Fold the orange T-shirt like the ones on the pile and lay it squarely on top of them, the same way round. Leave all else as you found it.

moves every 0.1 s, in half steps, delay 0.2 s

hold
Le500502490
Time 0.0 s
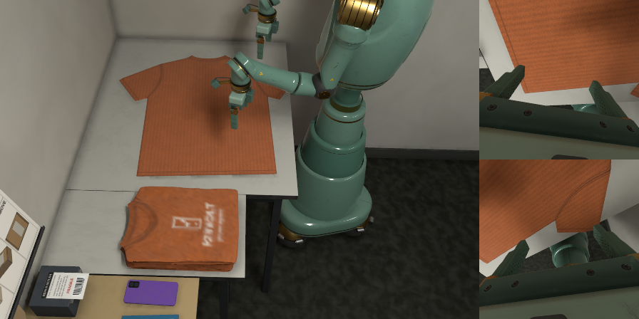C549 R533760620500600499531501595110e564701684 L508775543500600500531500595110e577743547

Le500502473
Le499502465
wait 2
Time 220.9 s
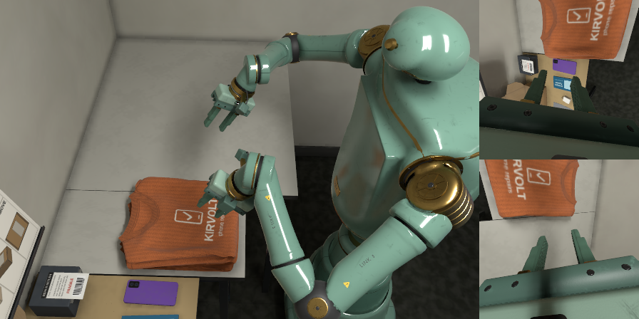C549 R486729484446583486420445478041e549709551 L487729411447583517579556475041e545713343

R452478516492472520503 L450476486510528520504
R454478514490472521500 L453478490510528518500
R455478511490472519504 L455476491512528518503
R455480511487472517500 L458476493514528517500
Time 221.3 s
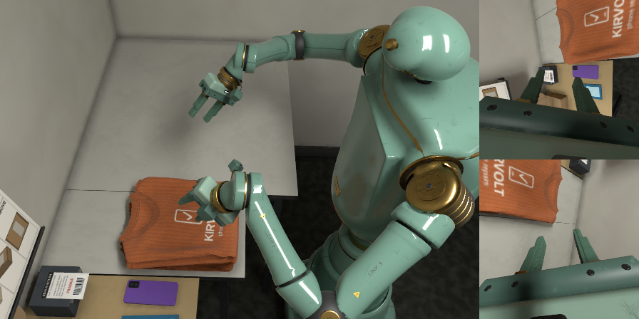C549 R475724488439574470434432467047e554710555 L476724407440573533564568465048e549714338

R455480511487472517500 L459478490514528516503
R459480511487474517500 L461480490513526514500e499506506
R461480510489474515505 L461480492513526514500
R463484510488476513500 L466484493513526512500
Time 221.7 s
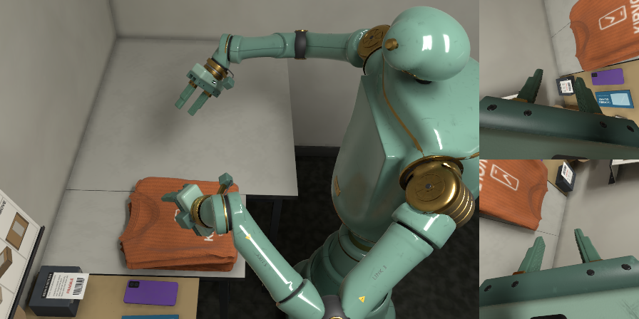C549 R465720491439563452451422461051e556710556 L467719405441562551547578459054e551714337

R465484507488476513500 L468482493513524512504
R468486505488476511500 L470484494512522510500
R470486502490478508504 L473486498512522510500
R474488503491482508500 L475490499512520508500
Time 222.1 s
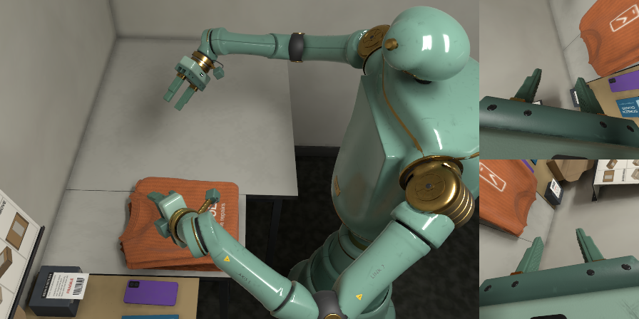C549 R458717493443553437465415460056e552711553 L459716403446553566534585459058e548714340

R480490502491484506500 L479492498509516504500
R488492501495490505500 L489494498505508503500
L498498500500502502505
R502498500
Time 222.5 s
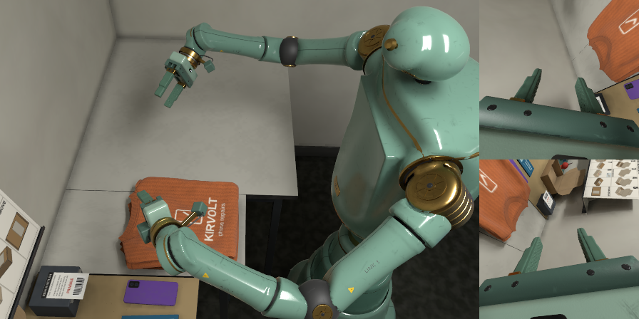C549 R451714493452543424477410463060e546711547 L453713402456543579521590463058e544713345

hold
L500500500500500500497
hold
L502498500
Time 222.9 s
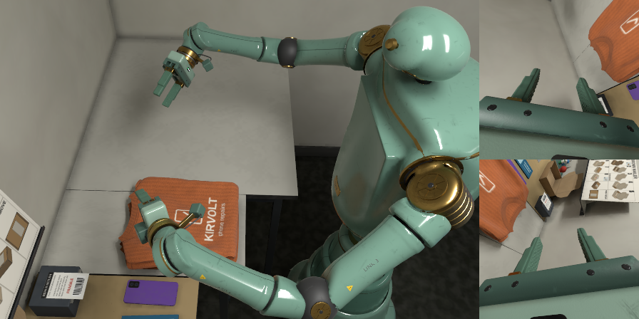C549 R450714493453543423479409463060e546711546 L452713402456542579520591463063e543712346

hold
hold
L500500500
R498504500 L500506500
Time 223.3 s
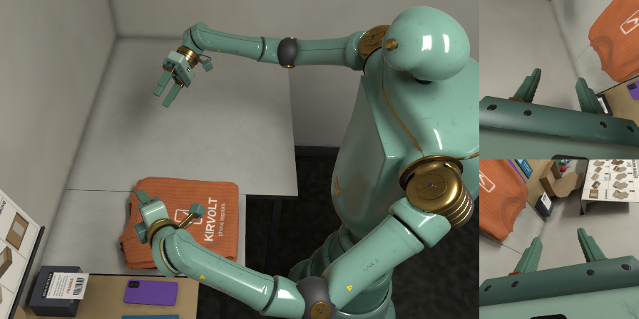C549 R450714493453543423479410463060e546711546 L452713402456542579520591463060e543712346

R498514500e496518493 L500514502e498516502
R500524500e496534493 L500524500e498530500
R500532500500500498500e497542497 L500532500e498540498
R500538500e496546499 L500538500e498544498
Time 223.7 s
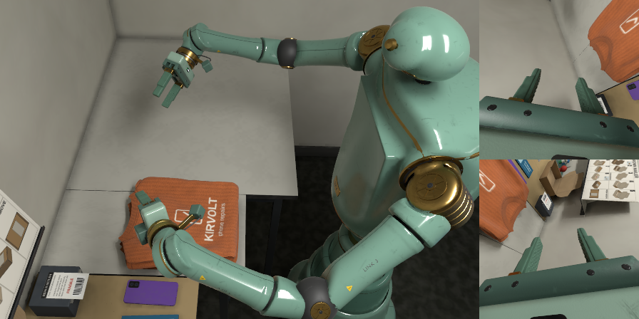C549 R450715493453543423479410463060e545712545 L452715402456542579520591463060e543714346

R500546500e498552498 L502548500e498550498
R500554500e500554500 L502554500e500552500
R500548500e500550500 L500548500e498548498
R500540500e498546502 L500540500e495546497
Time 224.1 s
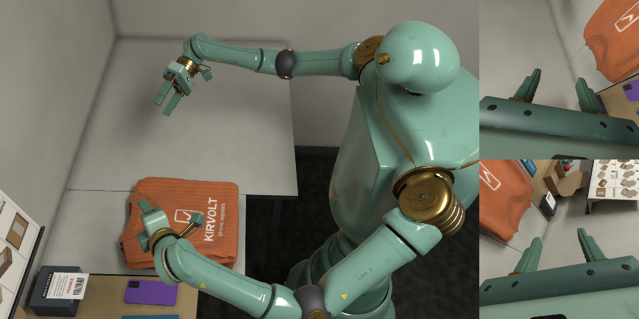C549 R450724494453543423478410463060e545722545 L452724402456542579520591463060e543723346

R502542500e498548502 L500540500e497546497
R502540500e499546504 L502542500e497546497
R500538500e497544505 L502538500e497544495
R500540500e497544505 L500538500e495544495
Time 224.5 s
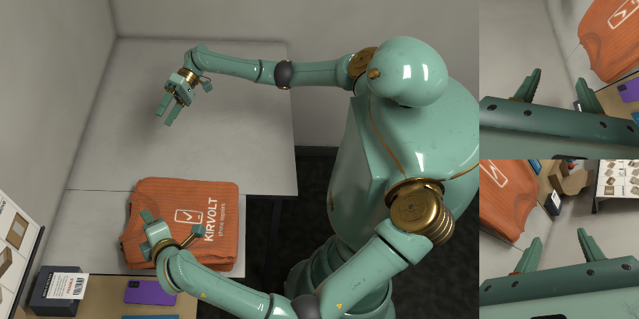C549 R450734493453543423478410463060e544733545 L452734402456542579520591463060e542734345

R502540500e497546505 L500538500e495544495
R500542500e497548505 L500542500500500498500e497546495
R500540500e497546505 L502540500e494546493
R502542500e497548505 L502542500e496546493
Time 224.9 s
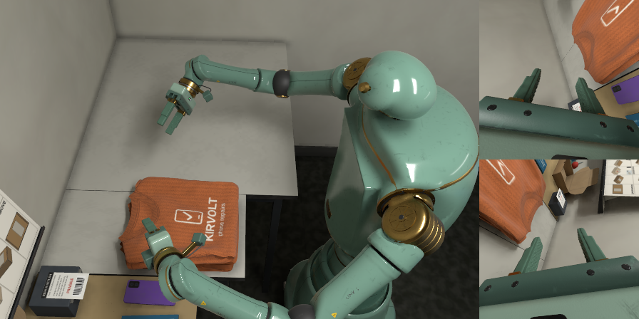C549 R450743493453543423478410463060e544743546 L452743402456542579520591463060e542744344

R502538500e497546507 L500540500e496546493
R502540500e497546507 L500540502e496548493
R500542500e497546507 L500542500e496548493
R500542500e497548505 L502542500e496548493
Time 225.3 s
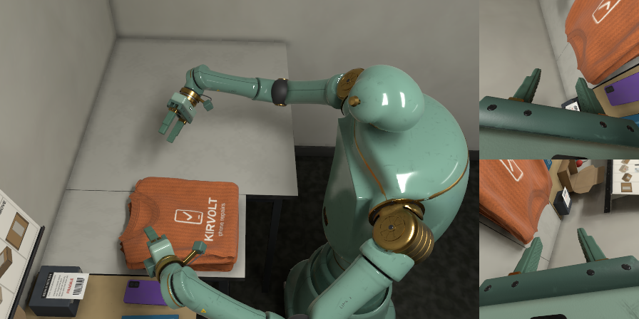C549 R450752493453543423478410463060e543753547 L452751402456543579521590463060e541754342

R500540500e497546507 L502540500e496546491
R502540500e497546507 L502538500e496546491
R502538500e495544507 L500538500e496544491
R502538500e496544509 L500538502e496544491
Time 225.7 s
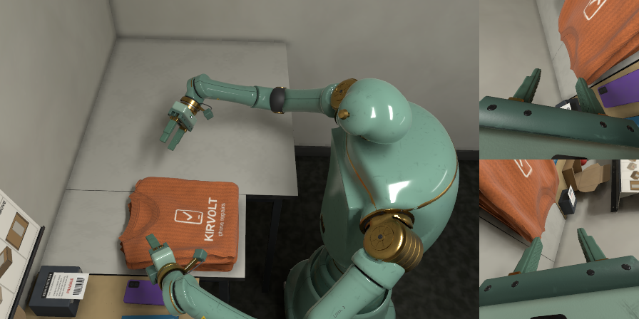C549 R449762493453543423478410463060e543763549 L452761402456543579521590463060e540764341

R502538500e496544509 L502540500e496546491
R502538500e496544509 L502540500e496546489
R502538500e496544509 L502538500e496544489
R502534500e496542509 L502534502e495542487
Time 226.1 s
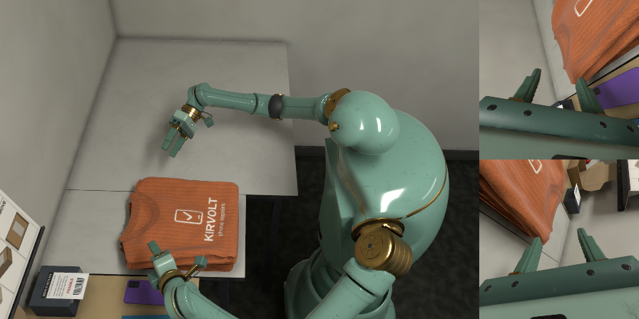C549 R450770493453543423478410463060e542773551 L452770402456543579521590463060e539774339

R502526502e494538511 L502526500500500502500e493538485
R502516502e494528509 L502516500e494528489
R502508500e497514507 L502506500e496514493
R502500500 Le499502496
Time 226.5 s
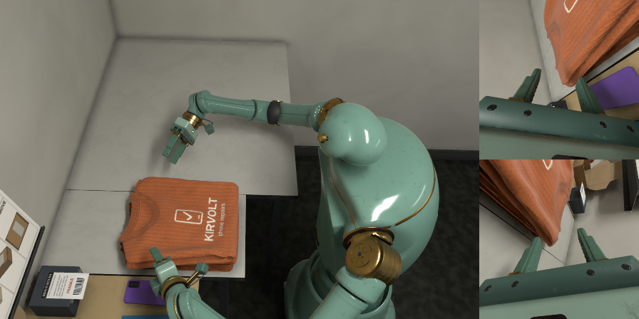C549 R450778494453543423478410463060e541782553 L452778402456543579521590463060e538783336

hold
hold
hold
L502500502
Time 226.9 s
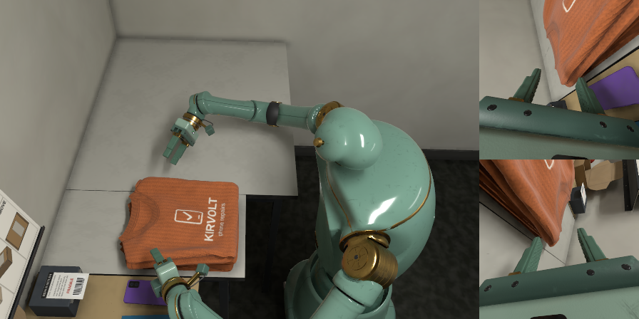C549 R450778494453543423478410463060e541783554 L452778402456542579520591463060e537784335

R496502501 L498500500
R485506499 L488504502500502502500
R475510499 L477508505
R471512496 L470512504
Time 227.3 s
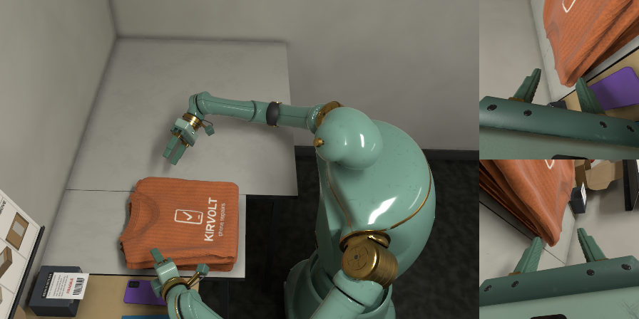C549 R449779494453543423478410463060e540783554 L452778402456542579520591463060e537784335

R470514494 L469512509
R470512494 L472512512
R470512492 L474512514
R474512491 L477512515
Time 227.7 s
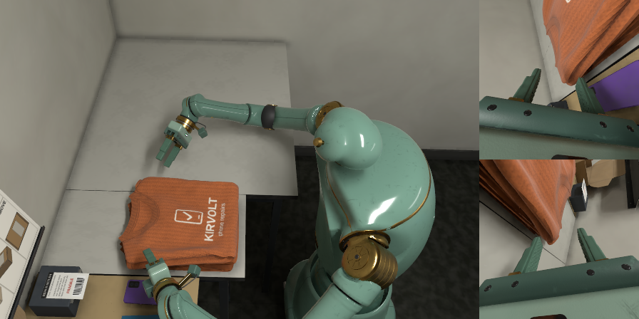C549 R444781493453543423478410463060e536784549 L447781403457542580519591463060e533784339

R479514486 L479512517
R482514481 L482512520
R485512477 L486512521
R489512476 L491510524
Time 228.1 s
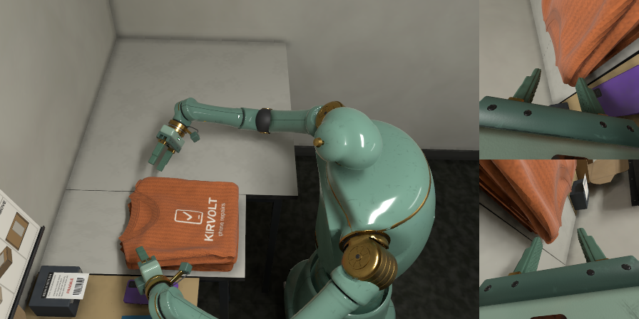C549 R438784491453543423478410463060e531784545 L441783406457542580519591463060e529784344

R492508481 L494506520
R496504491
hold
R502498500500500502500
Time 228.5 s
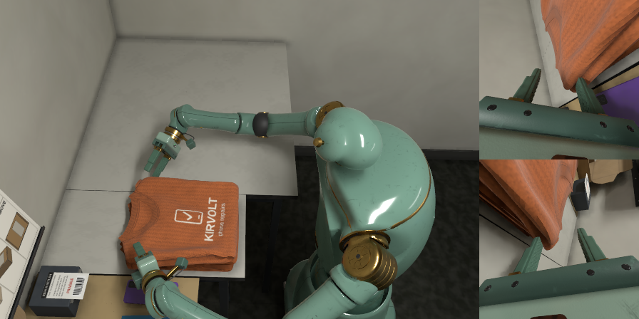C549 R435787486453543423478410463060e529785541 L438786411457542580519591463060e527785348

hold
hold
R501500496 L500502502502500498500
R500500492500502498500 L499506504
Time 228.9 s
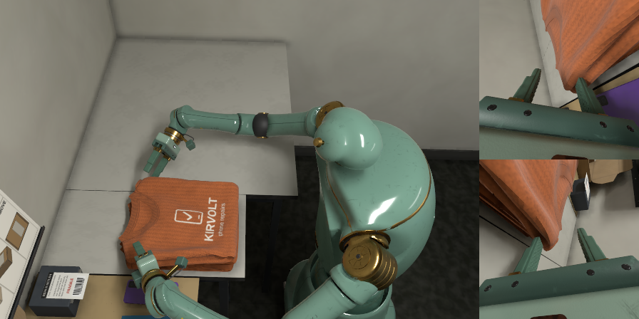C549 R434787485453543423479410463060e529785540 L438786411456542580519591463060e527785349

R502500489 L500506508
R502500489 L500504510
R502500489 L500504510
R502500489 L500504510
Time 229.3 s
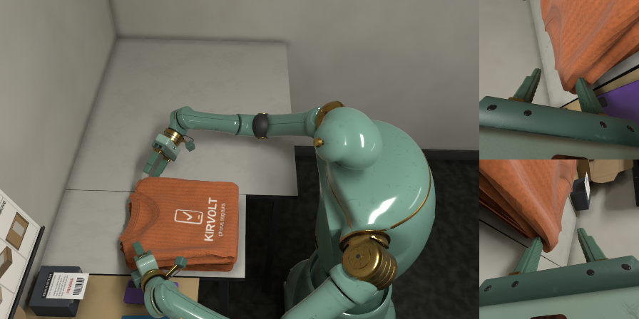C549 R434787484452543423478410463060e529785540 L438787412457542580520591463060e527785349

R500500490 L500504510500498500500
R500500490 L502502510
R500500490 L502502512
R502500491 L501502512
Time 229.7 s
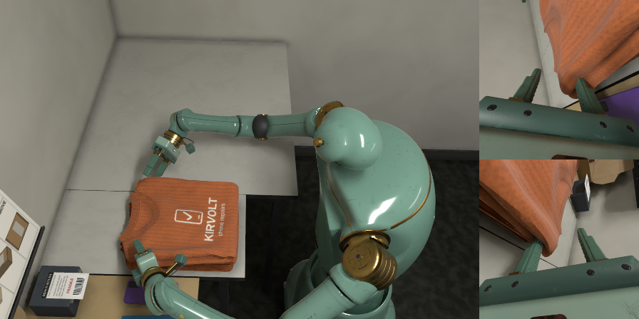C549 R434788482452543423477410463060e529786539 L437788414456542580521591464060e527786351

R502502491 L501504512
R502502489 L501506512
R501502487 L501506514
R501502485 L501506512
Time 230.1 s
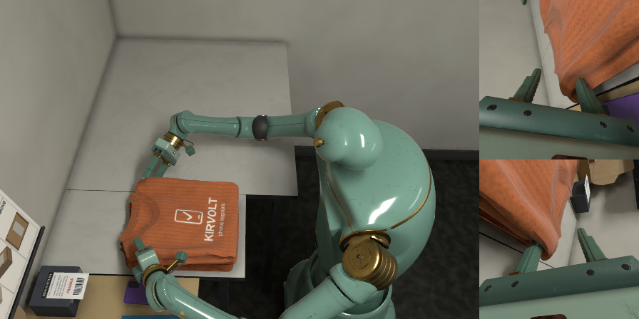C549 R434788480452543423478410463060e528786538 L437788416456542579521591464059e526786352

R501504487 L500506508
hold
hold
hold
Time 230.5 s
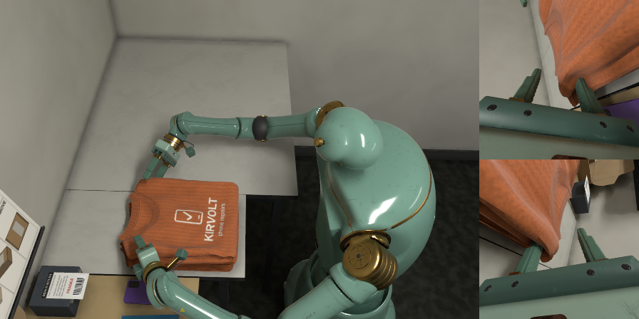C549 R435788478452543423478410463060e528786538 L437788418456542579520591464059e526786353

L501506504
hold
R501504494
R500504492 L501504506
R499504488
R499504488 L499504506
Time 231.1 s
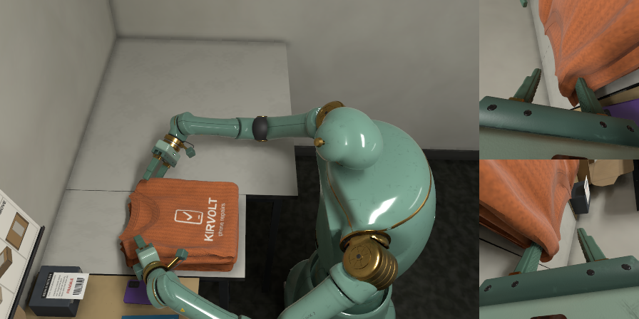C549 R435788478452543423478410463060e528786537 L437788418456542579520591464059e526786353

R499504488 L499504506
R500504490 L499504506
R500504490 L501502506
R499504488 L501502506
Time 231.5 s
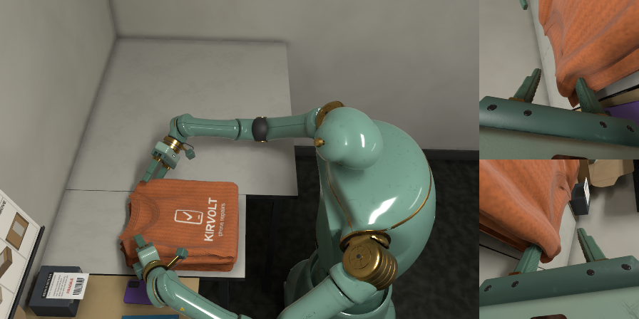C549 R435788476452543423478410463060e528786537 L437788419456542579520591464059e526786353

R499504486 L501504506
R499504488 L501502506
R500504492
R499504494 L499502504
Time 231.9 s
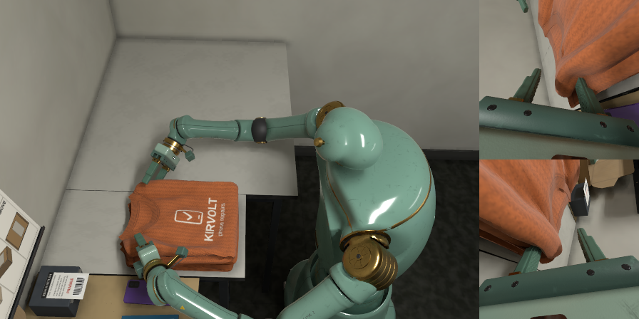C549 R435788474452543423478410463060e527787536 L437788420456542579520591463059e526786353

hold
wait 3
R502500498 L500498500
R502498498 L500496500
R498496500 L498494498
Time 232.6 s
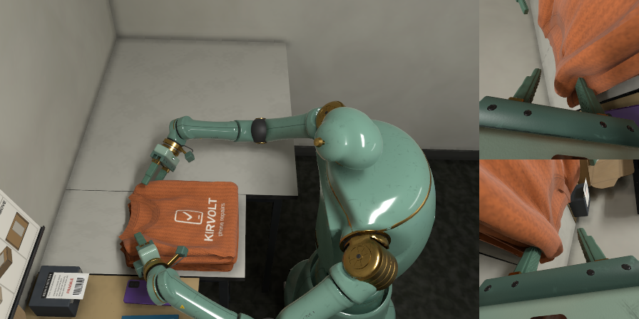C549 R434788473452543423478410463060e527787535 L437788420456542580521591464059e525786354

R499494504 L497494495
R498496511 L498496490
R497498517 L499498486
R498498519 L500498482
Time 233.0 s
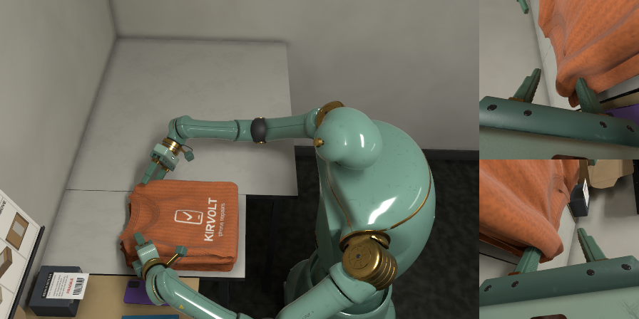C549 R434787473452543423478410463060e527786535 L437787420456542580521591464060e525785353

R499496523 L501498477
R499496525 L501496475
R500496527 L502496473
R500494529 L502494471
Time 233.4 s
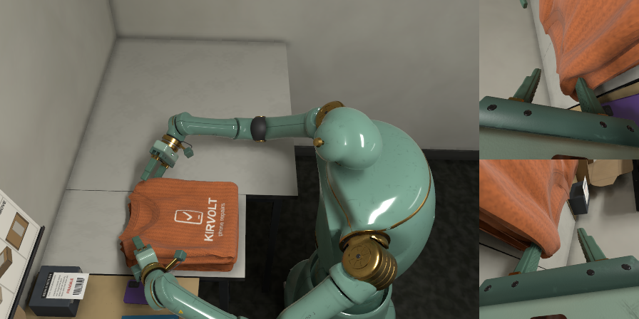C549 R433787477452543423477410464060e527785537 L437787416456542580521591464060e526785351

R502490528 L504490471
R504482528 L505484474
R505478523 L506480478
R505484513 L503486487
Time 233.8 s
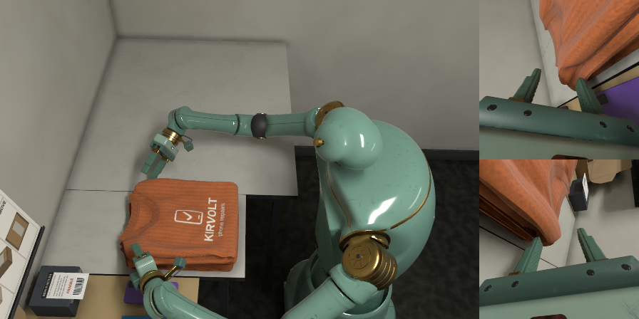C549 R433785483452543423477410464060e528784539 L437786410456542580521591464060e527784348

hold
R500500500
hold
R502496498 L502496502
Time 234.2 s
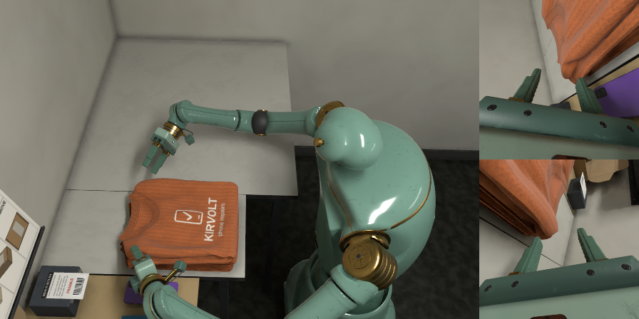C549 R434782487452543423478410463060e528782541 L438783407456542580521591464060e527783346

R502478491 L502478508
R502460481502498500500 L502460518498502500500
R508454461 L501454535
R513460444 L501460551
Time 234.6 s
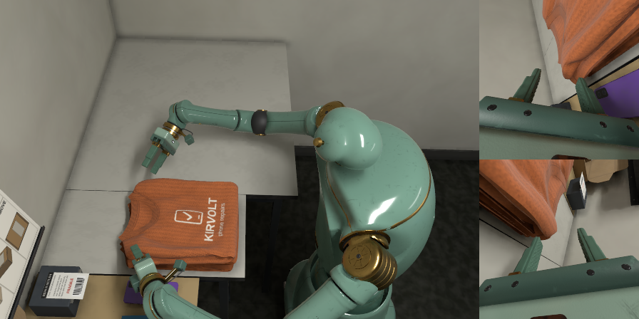C549 R434782486452543423477410463060e527782541 L438783407456542580521591464060e527782346

R511480436 L500478566
R506500440 L502502567
R504526460 L501526545
R503542487 L503542516
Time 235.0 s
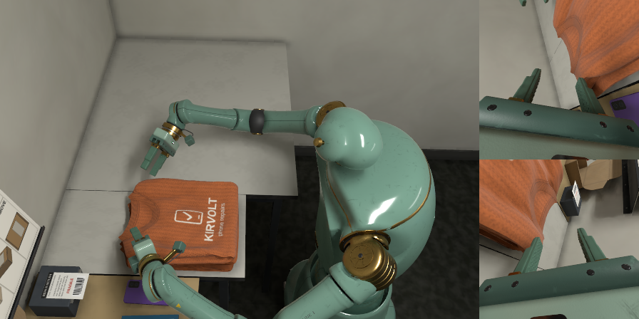C549 R436773475453544423478410462060e524780539 L437774418457543580520590463060e522779350

R502544500 L502544502
R500538502 L502538500
R500528502 L500526500
R502518502 L502518500
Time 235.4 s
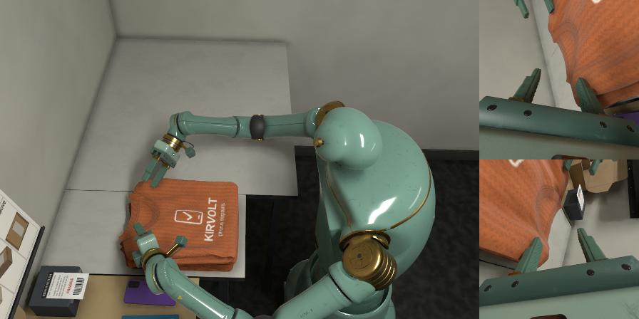C549 R436781470453544423478410463060e525784536 L437782423457543580520591463060e523783354

R502508500 L502508500
R502500500 L502500500
R500486500 L502486500
R500472500 L502470498
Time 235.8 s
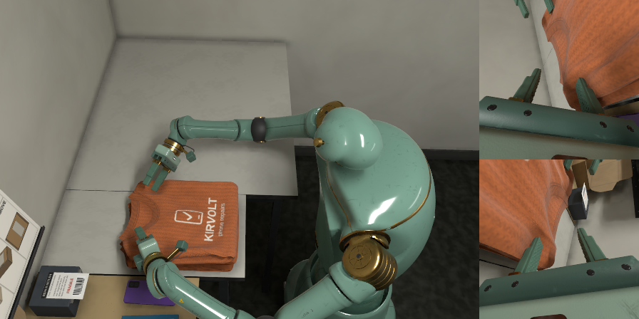C549 R436785470453544423478410463060e527786536 L437786423457542580520591463060e524785355

R506458501 L506456499
R516450501 L515448501
R537456500 L535454501
R555468499 L557466500
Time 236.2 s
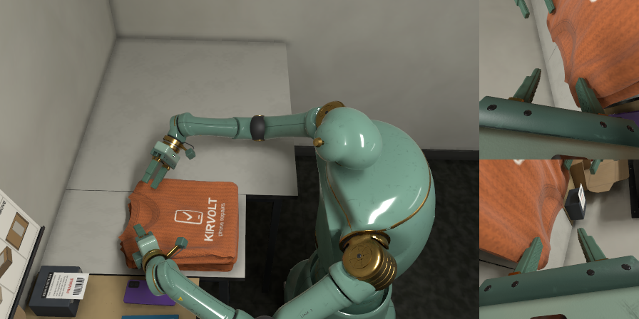C549 R436780470453544423478410463060e525784536 L438780423457542580520591463060e523783354

R567490498 L571490497
R567508496 L569510496
R544526497 L546528496
R520536498 L520538498
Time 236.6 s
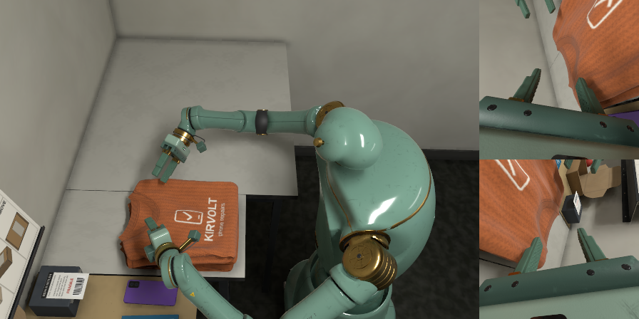C549 R447774471453544423478410462060e530783543 L448774423456542579520591463060e527783347

R506540499 L506542501
R502536500 L502538502
R502526500 L502528500
R502518500 L502518500
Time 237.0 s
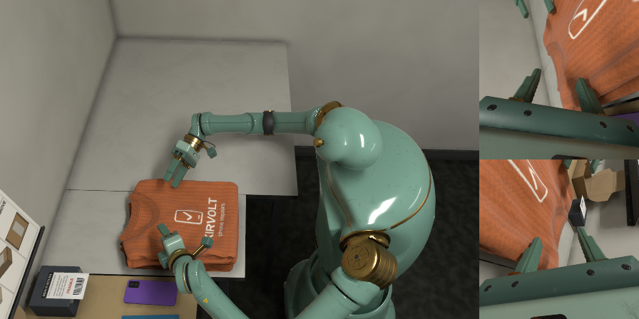C549 R452781470453544423478410463060e536787546 L454781423457542580520591463060e533788344

R500510500 L502510500
R500502500 L500500500
R500488500 L500486500
R502472500 L502470502
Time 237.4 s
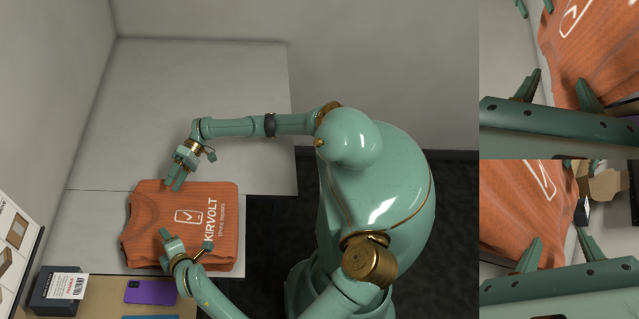C549 R452785470453544423478410463060e537789545 L455786423457542580520591463060e534790344

R506456501 L508456500
R515448503 L516450501
R535454503 L535454501
R557468500 L553468501
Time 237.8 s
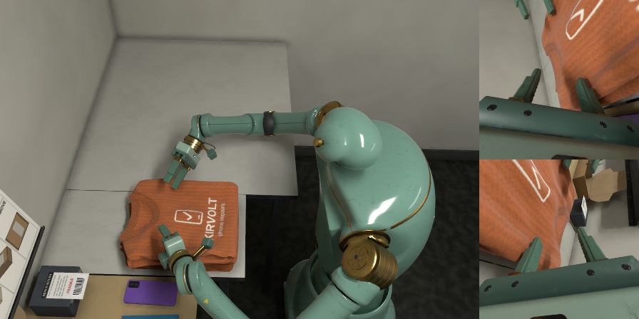C549 R453780470453544423478410463060e536787546 L455780423457542580520591463060e533787343

R569490496e538506525 L567490496
R566512494e543516520 L566510494e543520472
R544530497 L544528497
R518540498 L520540500
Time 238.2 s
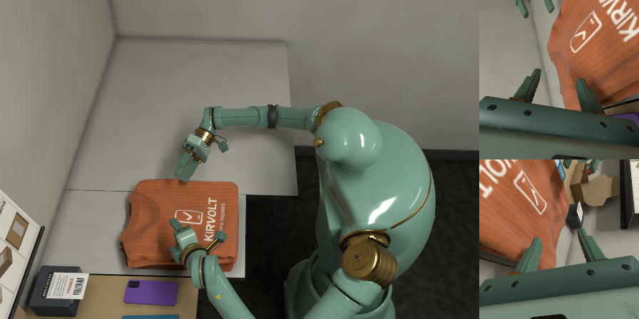C549 R463773470453544423478410462060e540785552 L465774423457542579520591463060e536785338

R502542500 L506542501
R500538500 L504536499
R502526500 L502528500
R502518502 L502520500
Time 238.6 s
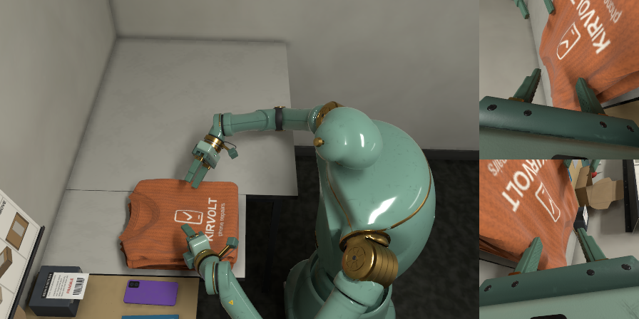C549 R469780470453544423478410463060e546789553 L471780422457542580520591463060e542790336

R502510502 L500510500
R502502500 L500500500
R502486500 L502486500
R502470500 L502472500
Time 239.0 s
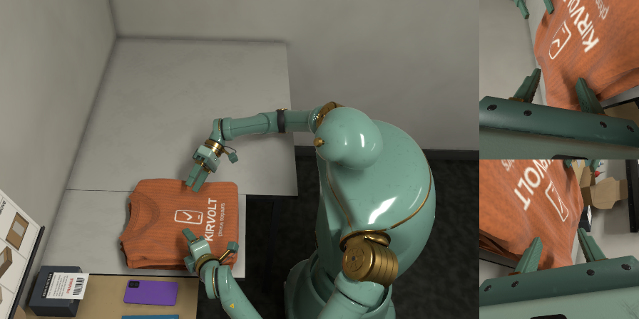C549 R469786470453544423478410463060e548791553 L471786422457542580520591463060e544792337

R506456501 L506456499
R511448504 L510446498
R507442515 L507442486
R496442529 L498442470
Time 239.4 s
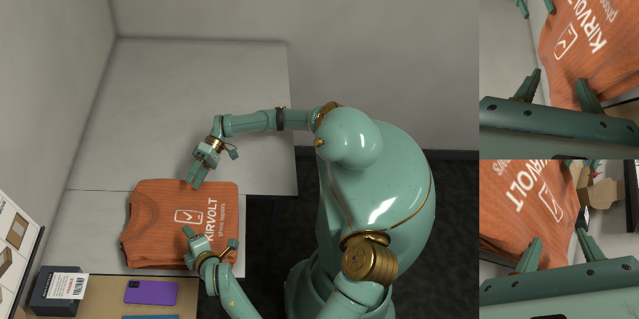C549 R469780470453544423478410462060e546788554 L472780422457542580520591463060e542790336

R481446545 L485444450e495468477
R473454555 L479454441e499470478
R480472539 L485472460e501482484
Le499494494
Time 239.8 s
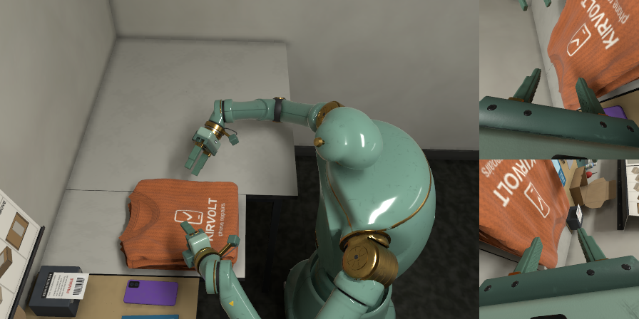C549 R468768476453544423478410462060e544780558 L471768416457542580520591463060e540782331

R500498500
hold
hold
R504492499500500502500 L502494502e503490497
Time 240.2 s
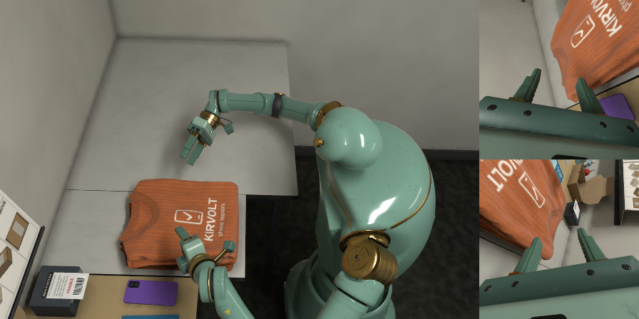C549 R465765481453544423478410463060e543778559 L469765411457542580520591463060e539780329

R504480499e504482501 L503482503500500502500e505474495
R504468499e506466501 L504468501e507460494
R504460499e508454500 L504460499e509450496
R502450502e508446500 L502452500e508444498
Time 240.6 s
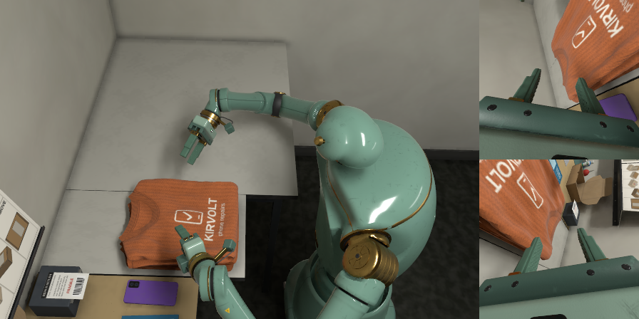C549 R466763481453543423478410462060e543776559 L469764411457542580520591463060e540777329

R502444502e504442501 L502444500e504440499
R502450500e506450499 L502450500e504446501
R500458500e507456496 L502458500e509452502
R500458500e507456496 L500460500e509454504
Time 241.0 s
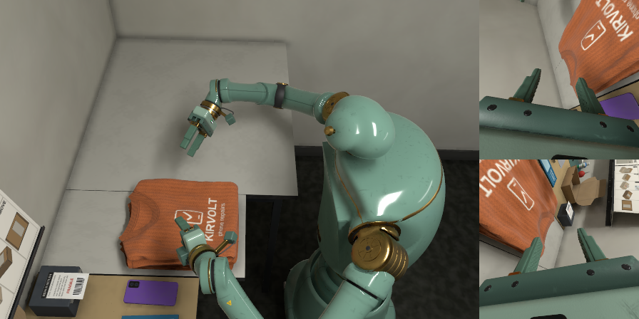C549 R466752481453543423479410462060e544764559 L470753411457542580519591463060e541765328

R502456500e507454496 L500456500e507454505
R502456500e507456496 L502456500e507454505
R500456500e507456496 L502456500e507454505
R500456500e507456496 L500456500e507454505
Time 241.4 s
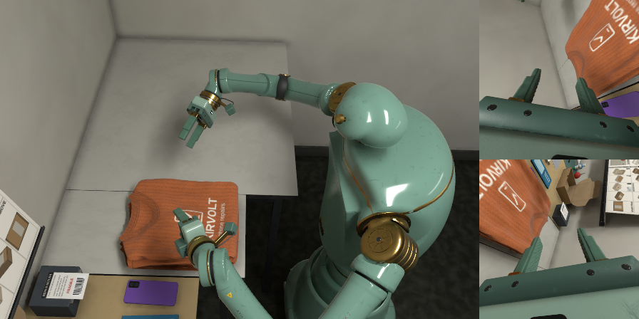C549 R466743481453543423478410462060e546754559 L470743411457542580519591463060e543755329

R500456500e507456496 L500458500e507454505
R500458500e507456496 L502458500e507454505
R502460500e507456496 L502458500e507454505
R502458500e507456496 L500458500e505454505
